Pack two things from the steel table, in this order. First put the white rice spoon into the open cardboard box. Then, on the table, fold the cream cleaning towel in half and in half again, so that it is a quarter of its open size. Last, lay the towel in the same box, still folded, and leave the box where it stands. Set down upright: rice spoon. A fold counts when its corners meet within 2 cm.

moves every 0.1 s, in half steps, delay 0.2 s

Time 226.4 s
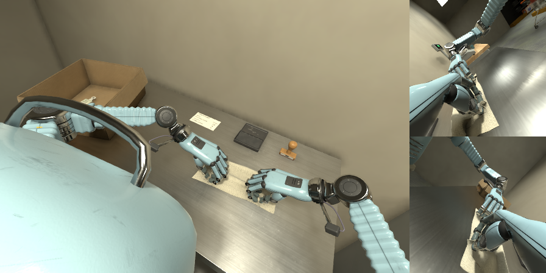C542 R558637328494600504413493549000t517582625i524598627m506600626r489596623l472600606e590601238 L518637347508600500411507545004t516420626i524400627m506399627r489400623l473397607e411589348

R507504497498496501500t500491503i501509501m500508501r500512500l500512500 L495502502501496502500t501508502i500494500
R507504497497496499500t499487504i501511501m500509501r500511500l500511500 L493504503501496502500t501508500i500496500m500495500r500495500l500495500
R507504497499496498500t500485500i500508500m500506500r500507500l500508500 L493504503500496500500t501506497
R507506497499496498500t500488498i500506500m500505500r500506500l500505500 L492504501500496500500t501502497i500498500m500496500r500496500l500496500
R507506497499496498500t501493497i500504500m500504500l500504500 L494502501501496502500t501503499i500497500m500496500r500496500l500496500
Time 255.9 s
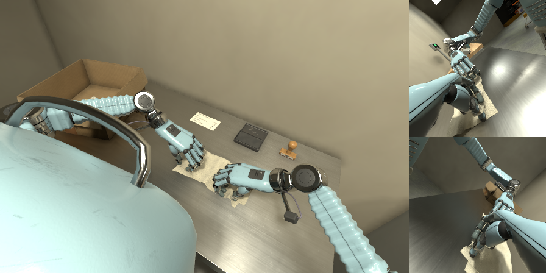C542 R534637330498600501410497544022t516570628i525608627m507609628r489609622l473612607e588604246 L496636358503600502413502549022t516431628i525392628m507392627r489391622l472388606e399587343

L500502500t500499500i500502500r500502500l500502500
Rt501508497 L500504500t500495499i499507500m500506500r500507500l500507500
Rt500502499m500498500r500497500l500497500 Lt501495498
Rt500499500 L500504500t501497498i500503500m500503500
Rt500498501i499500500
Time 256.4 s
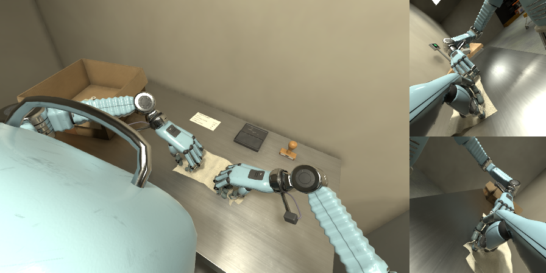C542 R533637330497600501410497544002t516582625i525600627m507601627r489598622l473601607e588604246 L496636358503600502413502549014t516426627i525396627m507395627r489398622l472395606e399587343

R502506499t500497501i500501500 L500504500t500501500r500501500l500501500
hold
Rt500497501m500501501 L500504500t500501501r500501500
Rt500497501 L500506500
hold
Rt500497501i500501500
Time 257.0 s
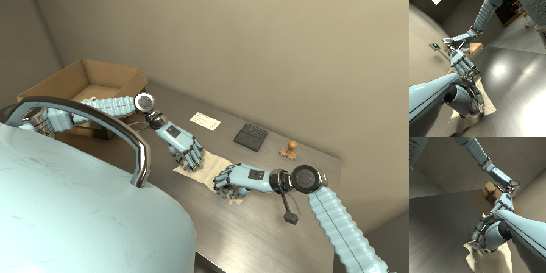C542 R533637330497600501410497543003t516581625i525600627m507601627r489596622l473599607e588604246 L496637358503600502413502549008t517423625i525400627m506398627r489403622l472400606e399588343

Rt500496501m500501500r500502500l500502500 Lt500502501i500499501r500499500l500499500
Rt500494501r500506500l500506500 Lt500501501r500496500l500497500
Lr500495500l500495500
R500506500t500497502i500501501 Li500498500r500496500
Rt500498501i500499500m500499500r500495500l500495499
Rt500501499i500497500m500498500 Lt499502500i501498501r500499500
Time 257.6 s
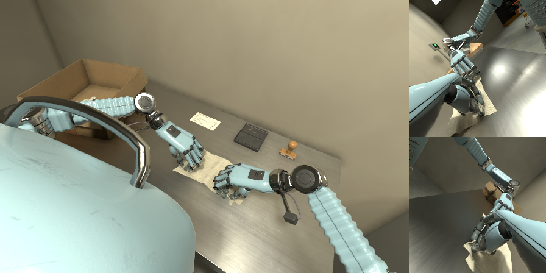C542 R533637330497600501410497544007t516578625i525601627m507602627r489602622l473605607e588604246 L496637358503600502413502549007t517423626i524400627m506398627r489399622l472396606e400588343

Rt500503498i499495499m500497500r500495500
R502506499l500498500 Lt499500500i500501501m500503500r500502500l501502500
R502506499t500503500i500497500m500498500r500499500 Lt500498500i500501500m500501500r500505500l501505500
Rr500499500 L498506501t501495499i499502500m500501500r500505500
Rl500499500 Lt501493497i499504499m500502499l500503500
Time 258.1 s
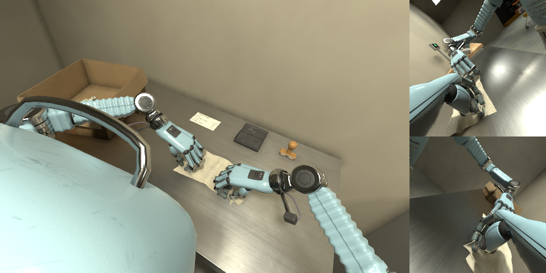C542 R533637330497600501410497543002t516580624i524598627m507599627r489596622l472599606e588604246 L496637358503600502413502549007t516423626i525399627m506399627r489399622l472396606e400588343

Rt500503499i499497499m500498500 Lt501494498
Lr500501500
hold
L501506502
hold
L498506501
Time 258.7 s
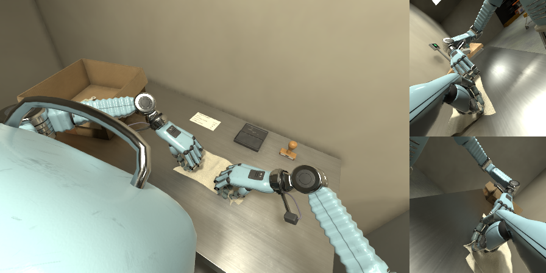C542 R533637330497600501410497544001t516581625i524598627m507599627r489595622l472598606e588604246 L496637358503600502413502549000t517417625i524401626m507401626r489404622l473400606e400588343

L498506501
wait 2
R506494504500502500500 L499494503
R510480507500504500500 L501480506499502498500
R510468509500504500500 L501468508t500498499
R510464507500504500500 L500466504499502498500
R508468508500504500500 L500470504
R507474506 L500474504
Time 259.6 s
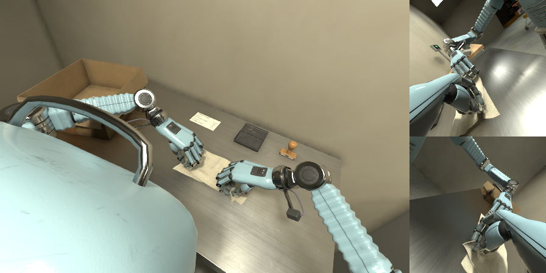C542 R535633331497600501411497545001t516581625i524598627m507599627r489595622l472598606e588602246 L496633359504600502413503549000t517417625i524401626m506401626r489404622l473400606e400587343

R505484502500502500500 L499484503
hold
hold
L500502500
hold
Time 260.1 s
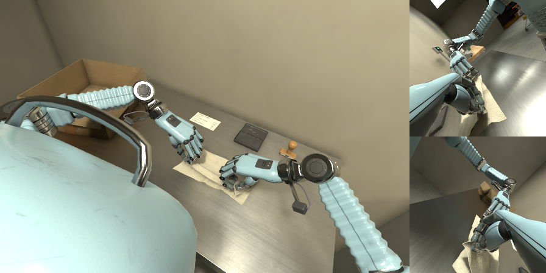C542 R536628332497600501412497548001t516581625i524598627m507599627r489595622l472598606e589599247 L496628360504600501413503550000t517417624i524401627m506401626r489404622l473400606e400585344

hold
hold
L502502499
hold
L499500498
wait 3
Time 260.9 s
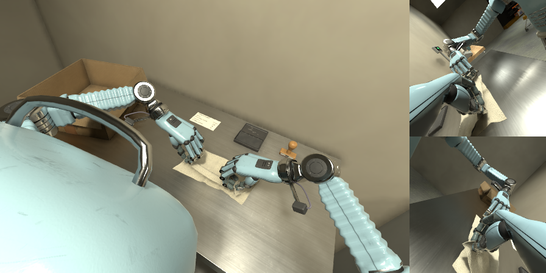C542 R537628332497600501412497547001t516581625i524598627m507599627r489595622l472598606e589599247 L497628359504600501413503550000t517417624i524401627m506401626r489404622l473400606e401585344

R507476512 L507474510
R517452528500502500500 L513448520
R524438540500504500500 L522434530500498500500
R530434548500506500500 L528434538500494500500e538474516
R535438559500510500500 L532438549500492500500e547472519
R540448567500512500500 L534446557500492500500
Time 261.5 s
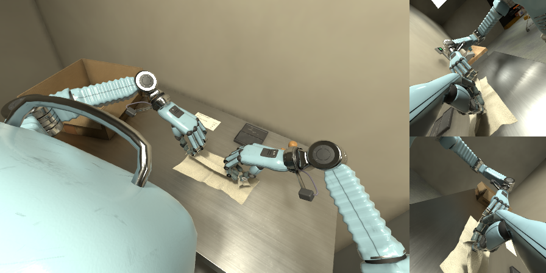C542 R540619338497600501413497549001t516581625i524598627m507599627r489595622l472598606e588595252 L499619364505600501413503549000t517417624i524401627m506401626r489404622l473400606e405583346

R545466572500512500500 L538464562502492499500
R546484574501512497500 L538484562502490499500
R541506569501512497500e470478550 L536506556502492499500
R536522563502512499500e471486543 L530524548503494501500
R527540543 L518538531
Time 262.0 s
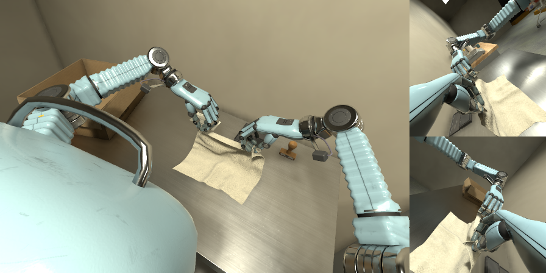C542 R551607356497600501418497557001t516581625i524598627m507599627r489595622l472598606e581586268 L509607379505600501409504542000t517417624i524401627m506401626r489404622l473400606e421578351

R513546520501504497500 L507544512502498499500
R495528489 L493528488502500499500
R479502463501496497500 L480502469502502499500
R468486442502492499500 L470484452500506500500e448490492
R460484433500488500500 L464484442500508500500
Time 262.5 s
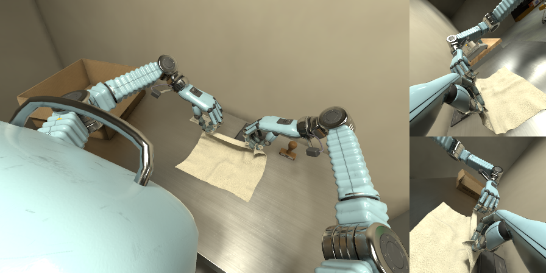C542 R556616365497600501421497561001t516581625i524598627m507599627r489595622l472598606e577587273 L513616385504600502408503540000t517417624i524401627m506401626r489404622l473400606e427582352

R458496429500488500500 L462498438500506500500
R459514431501488502500 L462514438498506501500
R464530437499490503500 L466530443498508501500
R470540447498492501500e515522459 L469540450
R475540458498494501500e511520465 L473540459497506499500
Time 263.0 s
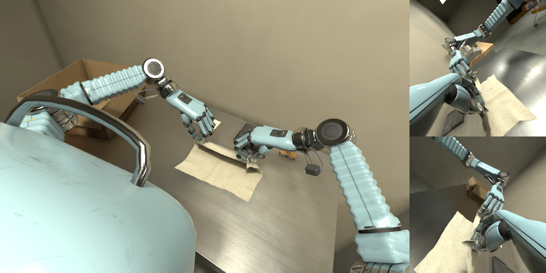C542 R546615348498600502416497554001t516581625i524598627m507599627r489595622l472598606e585592260 L504615370504600502411503545000t517417624i524401627m506401626r489404622l473400606e411581348

R478534466499494503500e507520475 L479532468
R489520481 L490520482
hold
hold
hold
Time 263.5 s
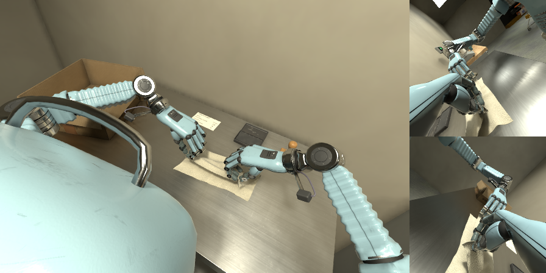C542 R540624338497600502413497549001t516581625i524598627m507599627r489595622l472598606e588597251 L498624361505600501412504548000t517417624i524401627m506401626r489404622l473400606e401584344

hold
R499496498 L499494498
R498472496 L498470496e497480499
R498442496 L498444495e497468499
R497418493 L497420493
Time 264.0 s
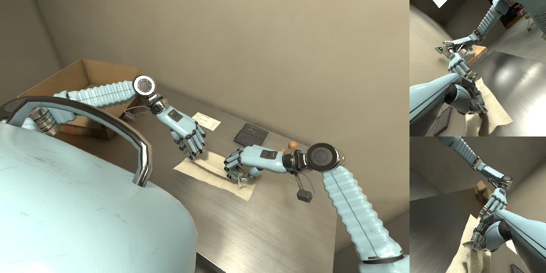C542 R539623337497600501413497549001t516581625i524598627m507599627r489595622l472598606e588597251 L498623361505600501413504548000t517417624i524401627m506401626r489404622l473400606e402584344

R496408491 L495408489
R494404485 L494402485
R489404481 L489404481
R487404475 L487404475e495456493
R486406473 L485406471
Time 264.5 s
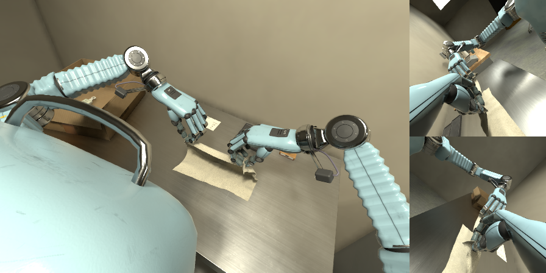C542 R538600335497600502413496549001t516581625i524598627m507599627r489595622l472598606e589587253 L497599358505600501413504548000t517417624i524401627m506401626r489404622l473400606e401575344

R482408469e499446503 L484408468500502500500
R480414465e499448498 L481414467
R474430457e501462488 L474430457
R470446446e505470476 L469446444
R464462437 L464464437
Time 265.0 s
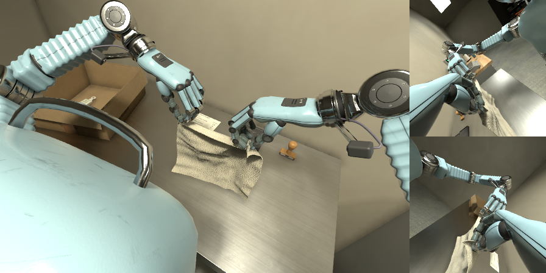C542 R534575327497600502413497549001t516581625i524598627m507599627r489595622l472598606e589573253 L492575350505600502413504549000t517417624i524401627m506401626r489404622l473400606e400565342

R466480443 L466480443
R488516477 L486516478
R511548515498500501500 L511548515498500501500
R529568546 L529568546
R536574558498502501500 L537574560500498500500e523528523
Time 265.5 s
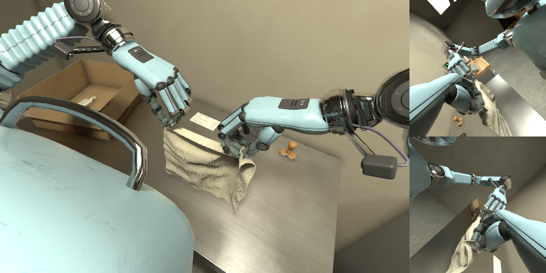C542 R527571315497600502413497549001t516581625i524598627m507599627r489595622l472598606e590569246 L485571338505600502413504549000t517417624i524401627m506401626r489404622l473400606e391560335

R538576562500504500500 L538576562500496500500
R538576562502504499500 L538576562
R539578564502504499500e493530523 L537578565
R540576566500506500500e490530526 L538576566502496499500
R540572566502506499500e487530530 L540572566502494499500
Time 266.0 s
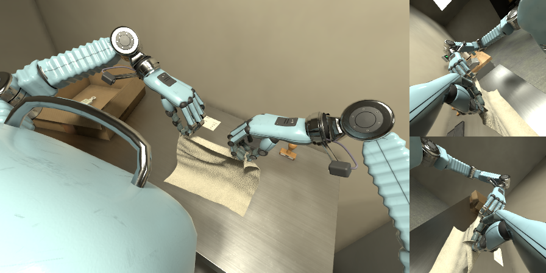C542 R537592331497600501414496551001t516581625i524598627m507599627r489595622l472598606e590580251 L495592354504600501412504547000t517417624i524401627m506401626r489404622l473400606e399569342

R539568564501506497500 L540568567502494499500
R542564565501508497500 L540566567503494501500
R542560567502508499500 L540562567503494501500
R540558566502508499500 L540558567502494499500e561524515
R539556564501508497500 L539556564502494499500
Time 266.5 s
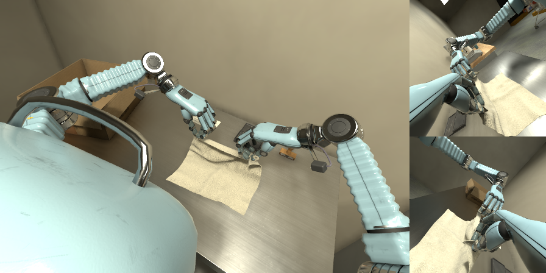C542 R548611350497600501417497556001t516581625i524598627m507599627r489595622l472598606e586588260 L506611372504600501410504544000t517417624i524401627m506401626r489404622l473400606e412579349

R531544552501508497500 L531544552502494499500
R522530536 L523532538
R512514519 L511516519504498500500
hold
hold
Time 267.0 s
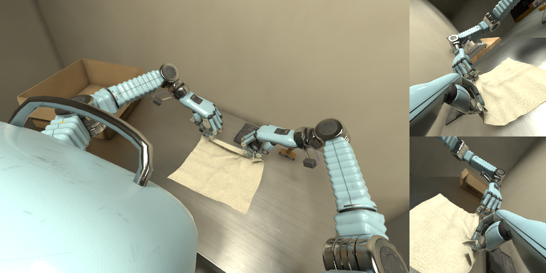C542 R556623363497600501420497560001t516581625i524598627m507599627r489595622l472598606e578592271 L515623386505600501409504540000t517417624i524401627m506401626r489404622l473400606e429585352

hold
R500500500
hold
L500498500
R501498502 L500496500
hold
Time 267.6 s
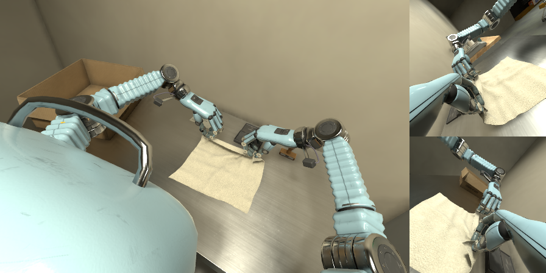C542 R556623363497600501420497560001t516581625i524598627m507599627r489595622l472598606e578592272 L515623386505600502408503540000t517417624i524401627m506401626r489404622l473400606e429585352

hold
R499500498
hold
R495496489 L494498487
R486492469502496499500 L483494466
R477490453502492499500 L475490448
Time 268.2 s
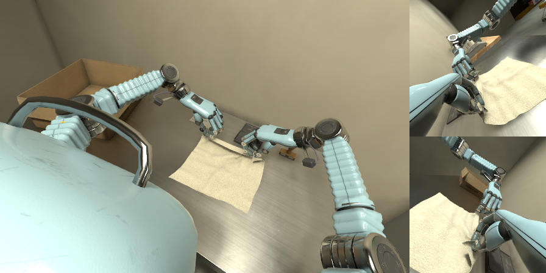C542 R556623364497600501420497560001t516581625i524598627m507599627r489595622l472598606e577592272 L515623386505600502408503540000t517417624i524401627m506401626r489404622l473400606e429585352

R473492444501490502500 L470492437500502500500e433492488
R472498442501490502500e526508454 L469498435e434492485
R472504440500488500500 L469504435497502499500e437494482
R472510440498488501500 L467510436
R472516442499488503500 L468516437
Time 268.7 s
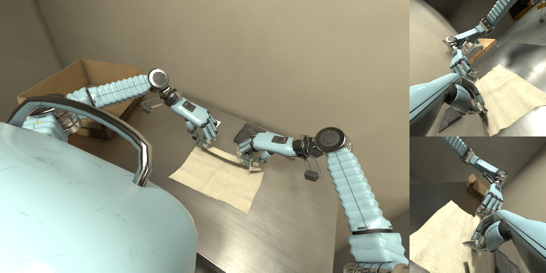C542 R550622351498600503416497554001t516581625i524598627m507599627r489595622l472598606e584594262 L508622371504600503409503540000t517417624i524401627m506401626r489404622l473400606e414584349

R472520447499488503500 L471520443
R474522450498488501500 L473522448
R479522457498490501500 L476522456
R481522462498490501500 L479522463
R486516473 L486516473
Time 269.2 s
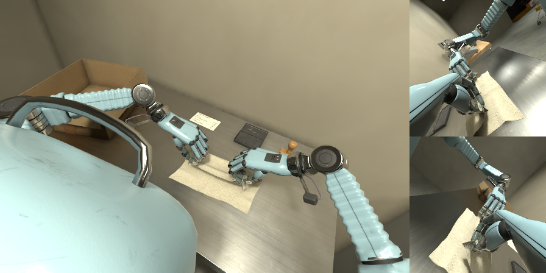C542 R543627336497600502411497545001t516581625i524598627m507599627r489595622l472598606e587599251 L500627356505600502409503541000t517417624i524401627m506401626r489404622l473400606e399583343

L494508487
R499500498
L500500500
hold
hold
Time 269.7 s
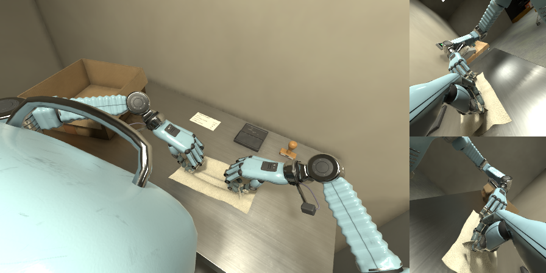C542 R540630332497600502409497542001t516581625i524598627m507599627r489595622l472598606e588601248 L497630352505600502409504541000t517417624i524401627m506401626r489404622l473400606e394583341

hold
R494508492501498502500 L493508488
R488516483 L486516478499500498500
R489520479501500502500 L485518476498500496500e482496488
R490518482503500503500e503508477 L489518479
R491520484502498504500 L490520482499500498500
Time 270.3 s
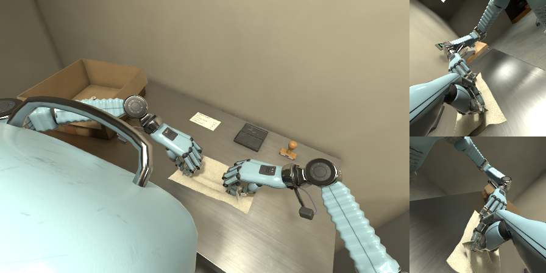C542 R539632329496600502409496541001t516581625i524598627m507599627r489595622l472598606e588602246 L496632349506600501409505541000t517417624i524401626m506401626r489404622l473400606e393583339

R494518487502498504500 L491518484498500496500
R497514493501498502500 L494512492
L499504498
R499500498
hold
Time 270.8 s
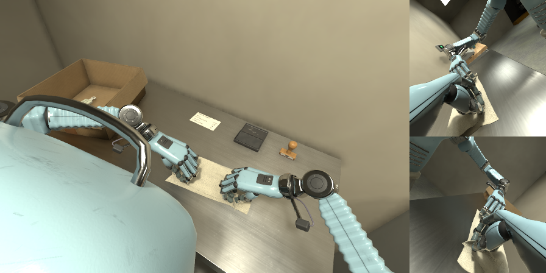C542 R537636326494600503409493540001t516581625i524598627m507599627r489595622l472598606e588605242 L494636345508600500409507541000t517417624i524401626m506401626r489404622l473400606e389583337

hold
R500504500
R500506500
R504506498
R505504498t501504498
R507504497499498498500t501502499i500499499m500500499r500502500l500502500
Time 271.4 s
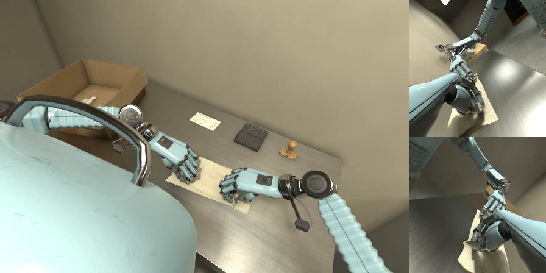C542 R537637326494600503409493540001t516581625i524598627m507599627r489595622l472598606e588605242 L494636345508600500409507541000t517417624i524401626m506401626r489404622l473400606e389583337

R507504497t500494501i500505500m500505500r500508501l500508501
R507504497499498498500t500491502i501507501m500507501r500511500l500511500
R507502497499496498500t500488504i501510501m500509501r500511500l500511500
R507504497t500491503m500506500
R507506497497496499500t500489501i500506500m500506500r500506500l500506500
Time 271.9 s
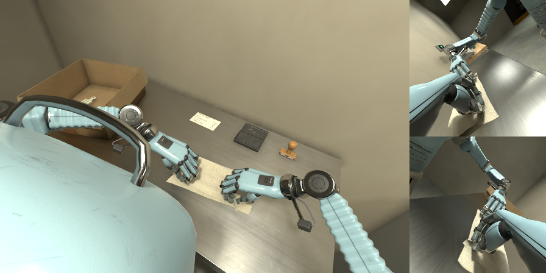C542 R538637326494600503408494539007t517579625i525602627m507603627r489603623l472605607e588605242 L494636345508600500409507541000t517417624i524401626m506401626r489404622l473400606e389583337

R509508496t501496497
R507506497500498500500t501495497m500502500
R507504497500496500500t500493499i500503500m500503500r500504500l500504500
R507502497499496498500t500495500i500504500m500504500r500504500l500504500
R505502498t500496501i500506500m500505500r500505500l500505500
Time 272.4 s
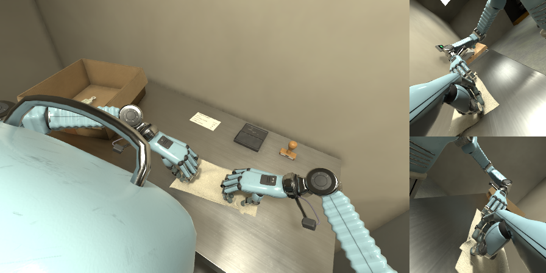C542 R540637325495600502407495536025t517570624i525611627m507612628r489612622l472614606e588604242 L494636345508600500409507541000t517417624i524401626m506401626r489404622l473400606e389584337

R506502499499498498500i500506500
hold
L499500498
Rt500499500 L498498495
L496498491500498500500
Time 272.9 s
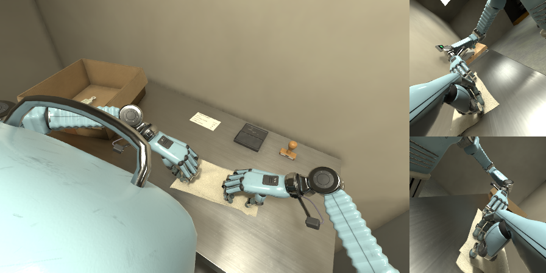C542 R542637325496600502406496534036t517565625i525618627m507617628r488618622l472620606e588604243 L494636345508600500409507541000t517417624i524401626m506401626r489404622l473400606e389583337

L495498489
Ri499501501 L495498489500496500500
L495500489
L495500489500498500500
Ri500500501
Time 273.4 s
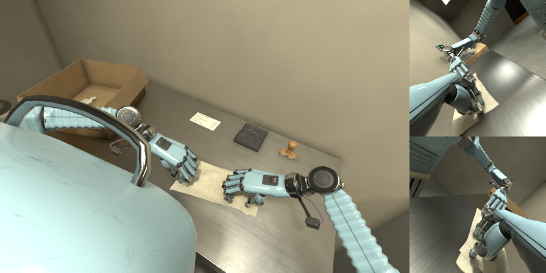C542 R542637325496600501406496534036t517565625i525618627m507617628r488618622l472620606e588604243 L493636343508600501408507539000t517417624i524401626m506401626r489404622l473400606e387582336

Ri500499500
hold
Ri501499500
hold
hold
Rt499499500i500499500
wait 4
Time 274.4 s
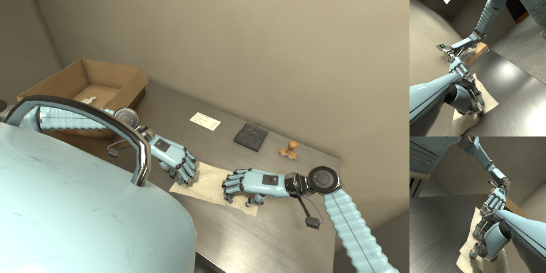C542 R542637325496600502406496534036t517564625i525617627m507617628r488618622l472620606e588604243 L492636341508600501408507538000t517417624i524401626m506401626r489404622l473400606e386581335

hold
hold
hold
Ri500499500
hold
hold
Rt501500500
hold
Ri499499500
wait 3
Rt500499500
hold
Ri501499501
hold
hold
Rt499500500
hold
Ri499500500
Rt500497503
Rt500497503
Rt500497500
Rt501501497i501501500
Rt501502498
Rt501502498 L499500498
